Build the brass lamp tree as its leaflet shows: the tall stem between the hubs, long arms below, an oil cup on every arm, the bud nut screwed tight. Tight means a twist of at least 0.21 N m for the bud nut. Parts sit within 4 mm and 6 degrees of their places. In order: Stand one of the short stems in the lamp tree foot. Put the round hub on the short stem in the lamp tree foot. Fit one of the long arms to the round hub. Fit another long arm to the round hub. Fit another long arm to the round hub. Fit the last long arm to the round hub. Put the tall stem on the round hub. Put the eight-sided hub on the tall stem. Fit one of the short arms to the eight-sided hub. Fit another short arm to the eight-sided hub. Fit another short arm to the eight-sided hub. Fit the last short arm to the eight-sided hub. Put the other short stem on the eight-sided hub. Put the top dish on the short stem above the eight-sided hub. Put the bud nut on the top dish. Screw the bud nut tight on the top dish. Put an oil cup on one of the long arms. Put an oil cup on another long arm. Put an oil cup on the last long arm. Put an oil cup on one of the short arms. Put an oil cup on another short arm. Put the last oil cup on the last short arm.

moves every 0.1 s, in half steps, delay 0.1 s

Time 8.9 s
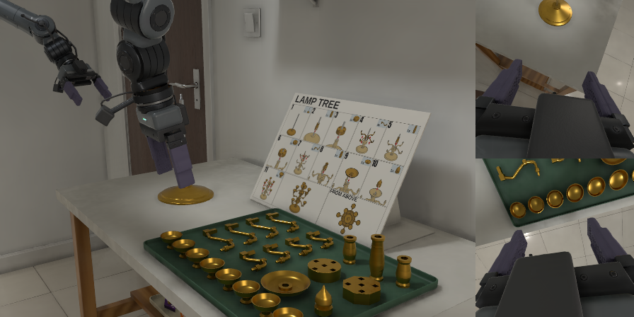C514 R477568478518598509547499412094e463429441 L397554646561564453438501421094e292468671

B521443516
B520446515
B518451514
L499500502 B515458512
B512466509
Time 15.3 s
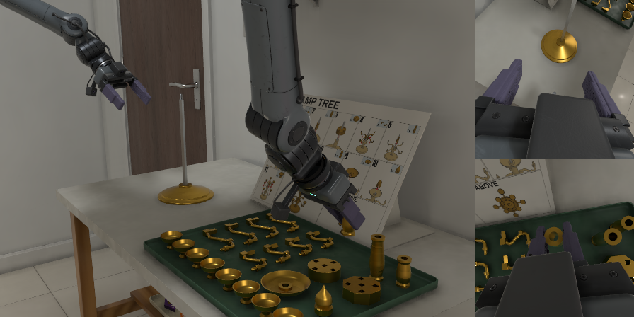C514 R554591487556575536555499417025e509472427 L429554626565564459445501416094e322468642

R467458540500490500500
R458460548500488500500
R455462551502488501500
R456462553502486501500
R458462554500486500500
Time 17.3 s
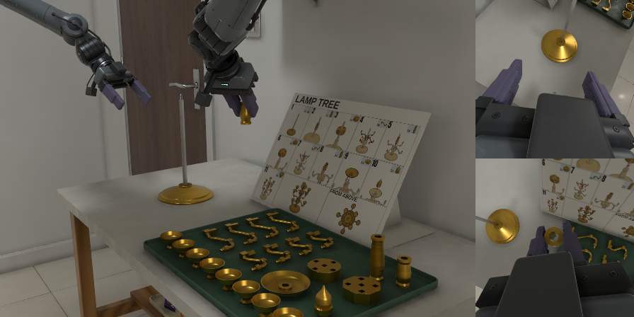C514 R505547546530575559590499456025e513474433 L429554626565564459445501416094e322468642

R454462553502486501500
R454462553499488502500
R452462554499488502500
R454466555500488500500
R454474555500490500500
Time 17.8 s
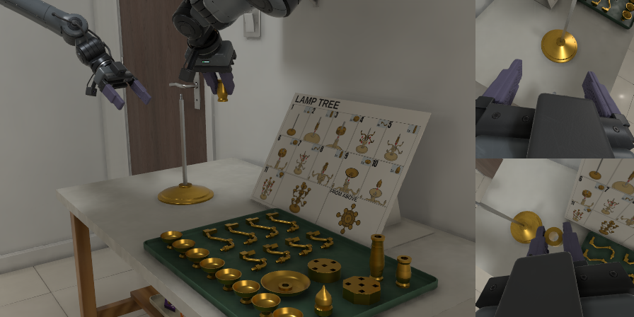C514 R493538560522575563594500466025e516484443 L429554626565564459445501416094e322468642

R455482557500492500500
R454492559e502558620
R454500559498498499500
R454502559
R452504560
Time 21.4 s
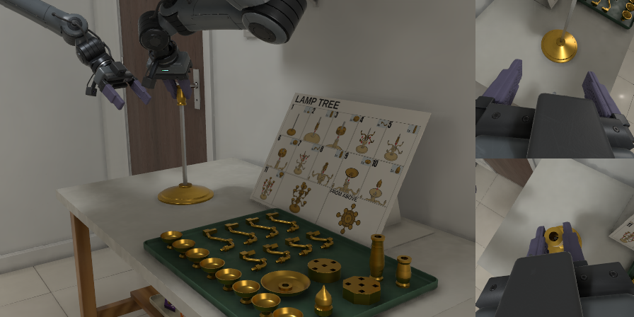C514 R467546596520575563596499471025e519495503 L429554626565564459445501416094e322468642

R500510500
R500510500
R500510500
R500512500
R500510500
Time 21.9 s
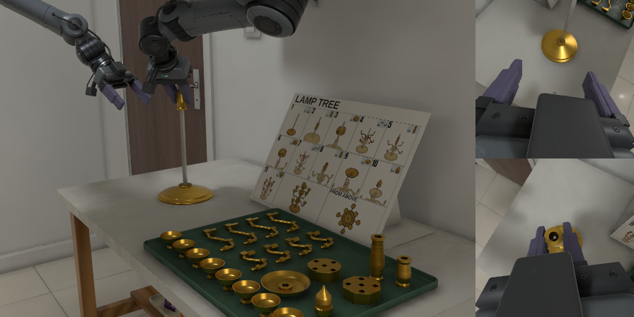C514 R467549596520575563596499471025e520492504 L429554626565564459445501416094e322468642

R500510500
R500510500
R500510500
R500510500
R500510500
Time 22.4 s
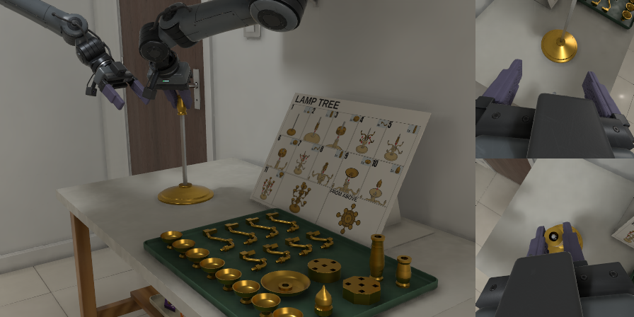C514 R467552596520575563596499471025e521490505 L429554626565564459445501416094e322468642

R500510500e505488512
R500510500
R500510500
R500512500
R500510500
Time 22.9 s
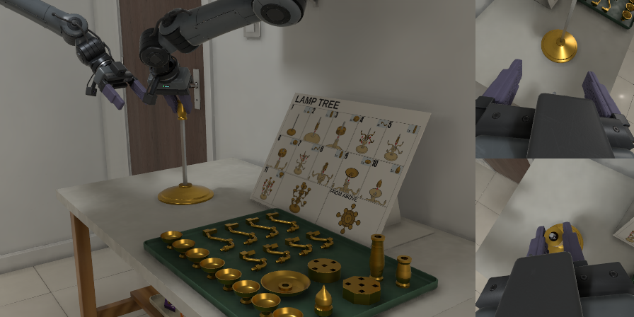C514 R467555596520575563596499471025e522488507 L429554626565564459445501416094e322468642

R500510500
R500510500
R500512500
R502510501
R502510501
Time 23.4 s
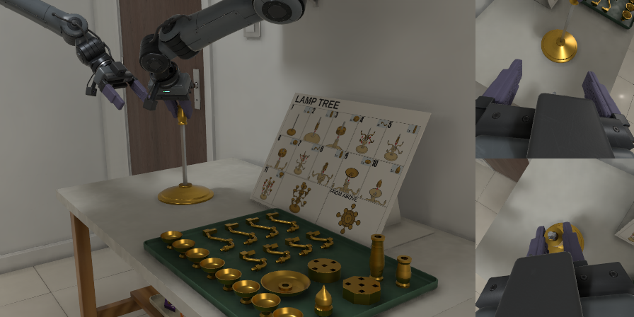C514 R467559596519575563596500471025e522487509 L429554626565564459445501416094e322468642

R500510500
R500510500
R500510500
R500510500
R500510500
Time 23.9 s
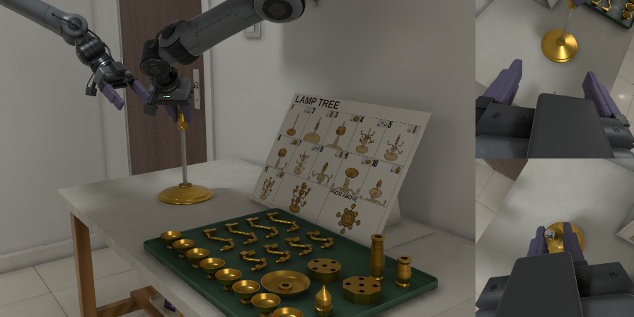C514 R467562596520575563596500471025e522486511 L429554626565564459445501416094e322468642

R500510500
R500512500
R500512500
R500510500
R500510500
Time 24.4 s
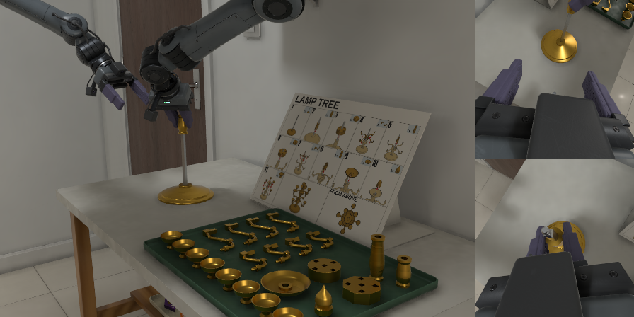C514 R467565596520575563596500471025e521486512 L429554626565564459445501416094e322468642

R500510500e499494510
R500510500
R500510500
R500512500
R500512500
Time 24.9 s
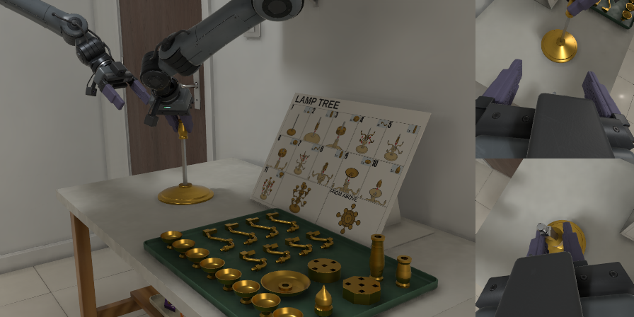C514 R467568596520575563596500471025e521485514 L429554626565564459445501416094e322468642

R500510500
R500510500
R500510500
R500510500
R500510500
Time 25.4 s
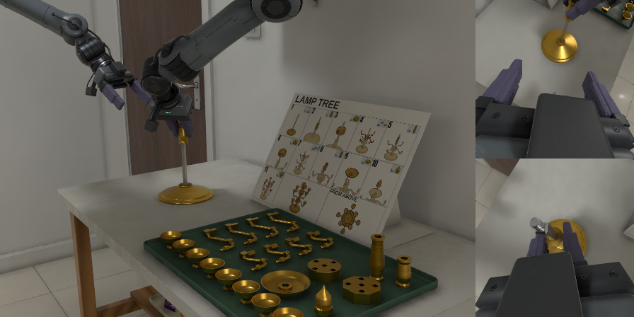C514 R467571596519575563596500471025e520486515 L429554626565564459445501416094e322468642

R500510500
R500510500
R500510500
R500510500
R500512500
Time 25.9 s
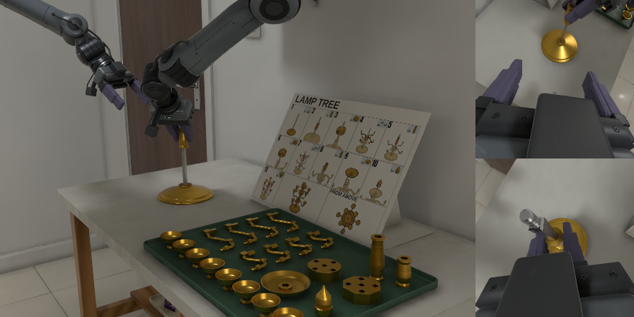C514 R467574596520575563596500471025e519486516 L429554626565564459445501416094e322468642

R500512500
R500510500
R500510500e497498510
R500510500
R500510500
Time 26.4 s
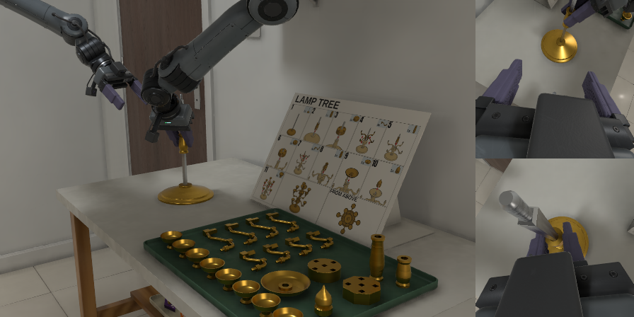C514 R467577596519575563596499471025e518487518 L429554626565564459445501416094e322468642

R500510500
R500510500
R500510500
R500510500
R500510500
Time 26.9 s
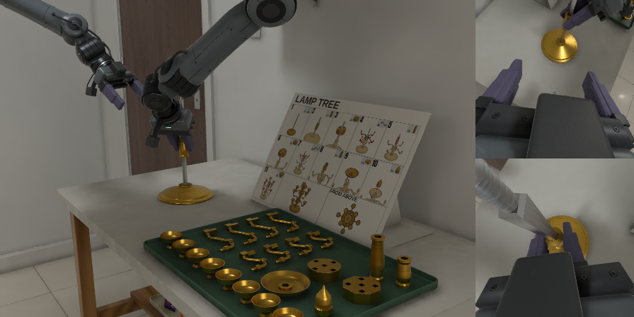C514 R467581596519575563596500471025e517488519 L429554626565564459445501416094e322468642

R500510500
R500510500
R500510500
R500510500
R500510500
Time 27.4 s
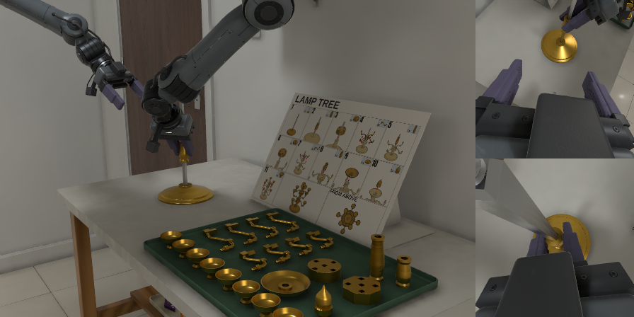C514 R467583596520575563596499471025e516489519 L429554626565564459445501416094e322468642

R500510500
R500512500
R500512500
R500510500e495500509
R500510500
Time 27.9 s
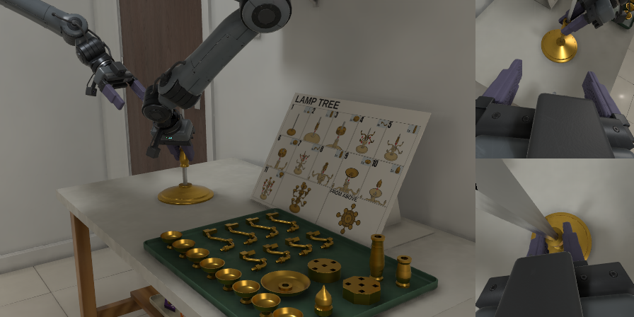C514 R467587596519575563596500471025e514490520 L429554626565564459445501416094e322468642

R500510500
R501512498
R500510500
R500510500
R500510500e495510494
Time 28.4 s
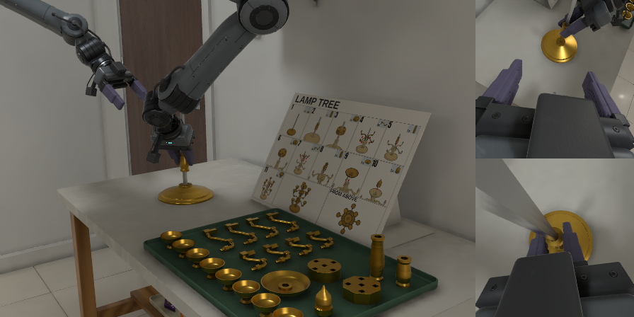C514 R467590596520575563596500471025e513491521 L429554626565564459445501416094e322468642

R500510500
R500510500e494512492
R500510500
R501512498
R500510500
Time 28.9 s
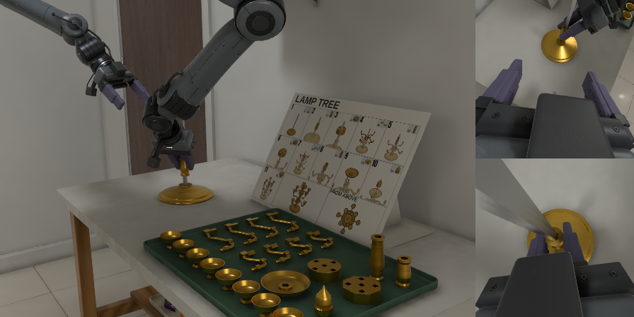C514 R467593596520575563596499471025e512494519 L429554626565564459445501416094e322468642

R500510500
R500510500
R500510500e494512492
R500510500
R500510500e495512490
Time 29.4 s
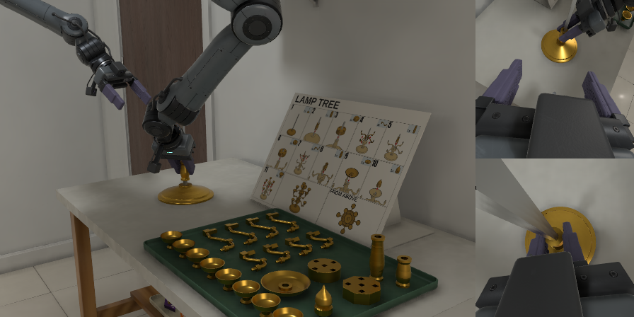C514 R467596596519575563596500471025e511496519 L429554626565564459445501416094e322468642

R499508502
R500506500e497510491
R500506500
hold
R501502503
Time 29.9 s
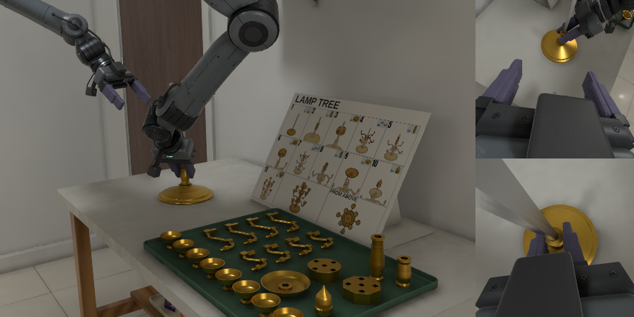C514 R467598596519575563596500471025e509499517 L429554626565564459445501416094e322468642

R502504501
hold
R502502501
R500502500
R500504500
R500506500
R500500500
hold
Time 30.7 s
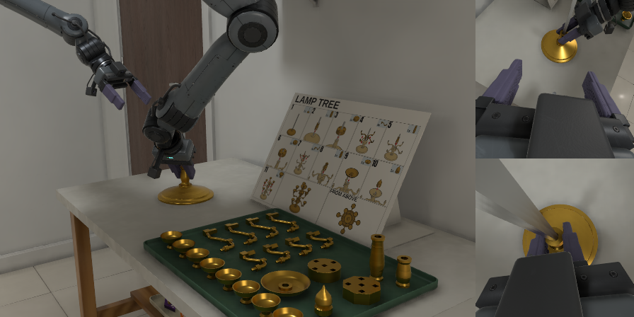C514 R467599596519575564596500471025e509500517 L429554626565564459445501416094e322468642

hold
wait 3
R499500502500500500525
hold
hold
hold
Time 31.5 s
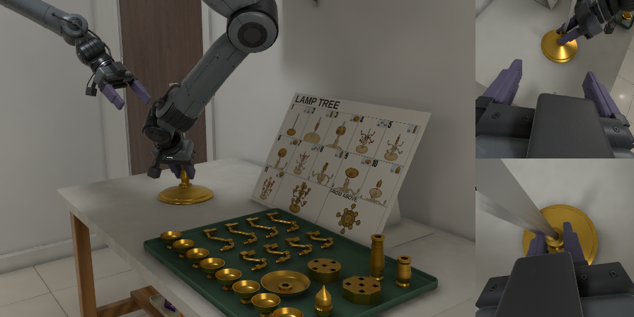C514 R467599596519575563596500471041e509500517 L429554626565564459445501416094e322468642

hold
R501500498
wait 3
R501498498
R499492489
R498484480
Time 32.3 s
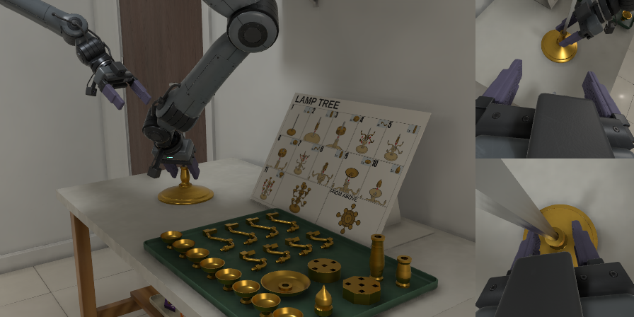C514 R467598596519575563596500471050e509500517 L429554626565564459445501416094e322468642

R494476471e515496479
R492472466500500500505e516500467
R493468462e518500464
R495462463500500500509e518496464
R498454466
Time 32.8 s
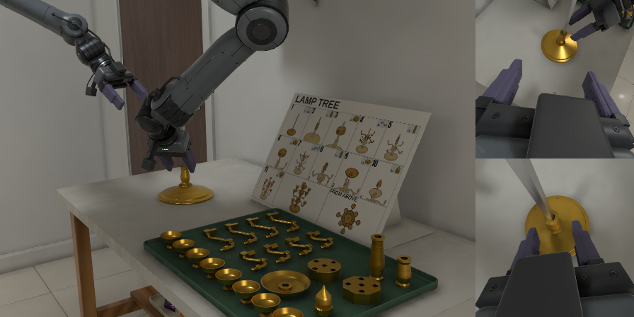C514 R465589586519575563596500471059e514498508 L429554626565564459445501416094e322468642

R502446467500500500511e525482472
R505442470e525484468
R505442470501500498506e521488460
R505450476
R505464485
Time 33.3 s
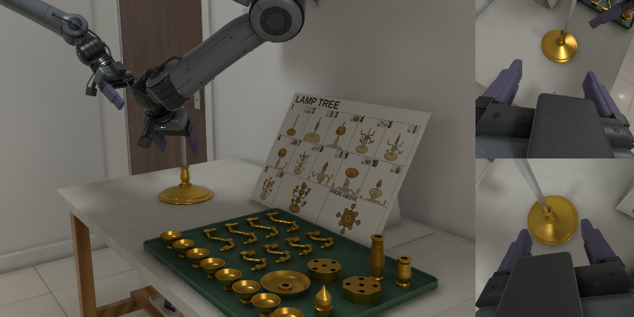C514 R466574577519575563596499471076e521494499 L429554626565564459445501416094e322468642

R504478493
hold
R498498499
hold
R500500500
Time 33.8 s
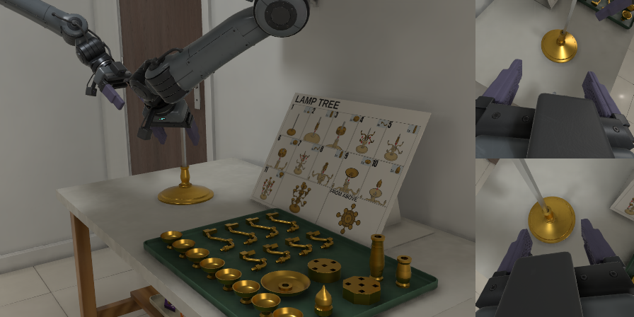C514 R466571576520575563596499471076e522492498 L429554626565564459445501416094e322468642

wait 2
R500502500501502503500
R503504497501504504500
R509508492500506506500e499508470
R516512488502508507500e497514455
R522518482501510509500e496516444
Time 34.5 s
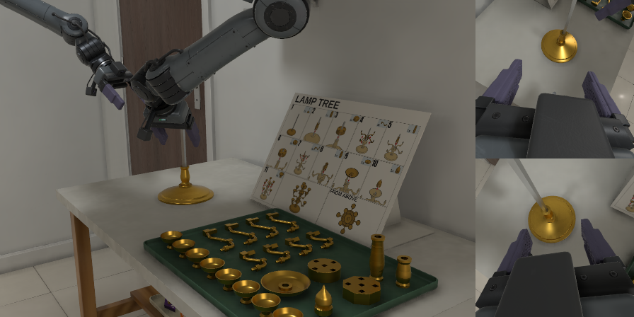C514 R468572575519575563595503468076e521494492 L429554626565564459445501416094e322468642

R531522476503514511500e494516433
R542524467503516511500e491514422
R550528453501518509500e488508410
R563534440501518509500e484502403
R573536428502518507500e482492396
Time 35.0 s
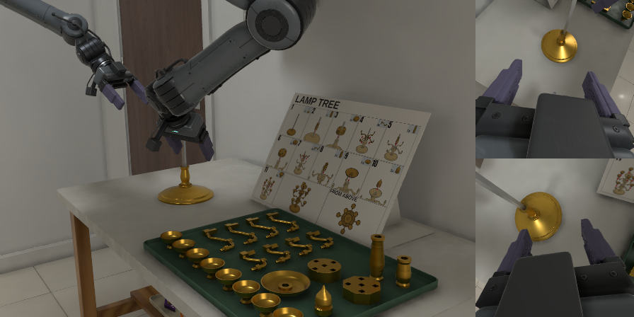C514 R478579565521576561588512454076e518497470 L429554626565564459445501416094e322468642

R582534412501518503500e478484395
R588532398498518499500e478472395
R592526386497516497500e479458399
R596520375495512494500e481446406
R595512368495508490500e482436415
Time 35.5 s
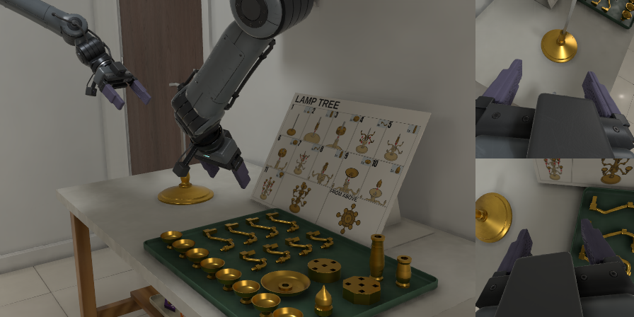C514 R499588541529577557580513441076e513490446 L429554626564564459445501416094e322468642

R590502365497508491500e485430426
R585494363498508493500
R580488366498506493500e494426452
R572480376498502493500
R562474389500500494500
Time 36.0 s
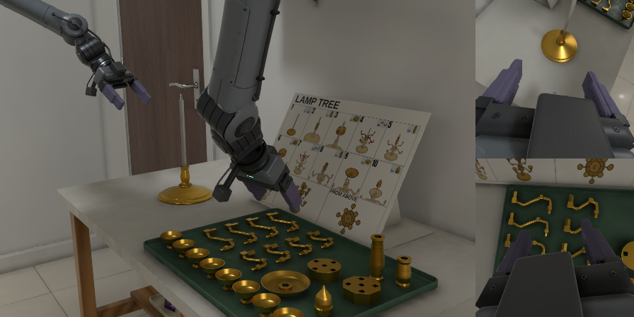C514 R524587503539576552576505436076e510470427 L429554626565564459445501416094e322468642

R554468408500498494500
R544468426497496495500
R537470440499494496500
R529476455499494497500
R520482471498496499500
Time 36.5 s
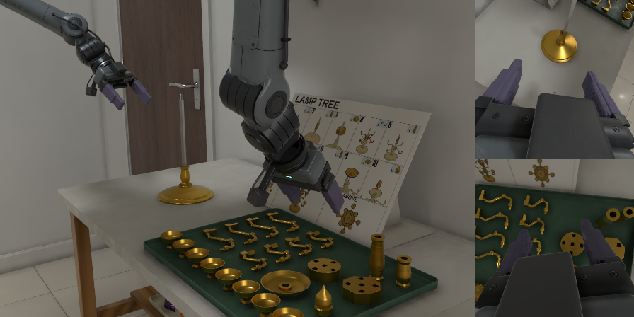C514 R539578477541575553579500439076e511452423 L429554626565564459445501416094e322468642

R512488483
R504494493500498500500
hold
hold
R500502500
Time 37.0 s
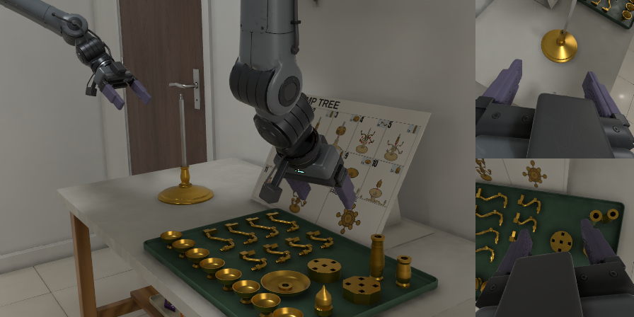C514 R541576474540575553580500440076e511449423 L429554626565564459445501416094e322468642

R500506500
R500518500
R500532500
R499548502501500498500
R499560502
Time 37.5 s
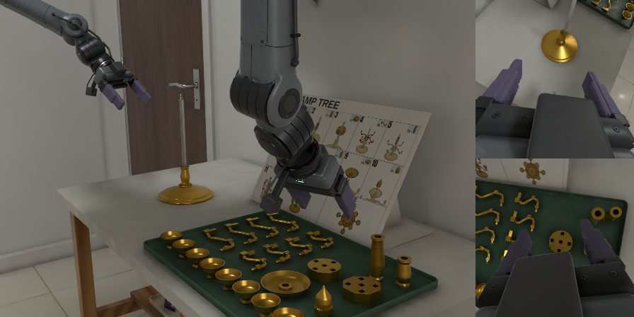C514 R541583474540575553580500440076e510457423 L429554626565564459445501416094e322468642

R498564499
R501562498
R501556498
R500548500
R499540502
